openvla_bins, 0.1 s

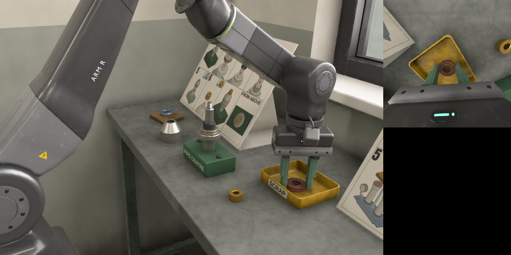R 221 115 767, 0 92 39, -100 -2 5, 41. Base. Camera 425, 0 -92 -39

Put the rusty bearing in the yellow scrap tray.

128 129 129 128 128 128 72 128 128 128
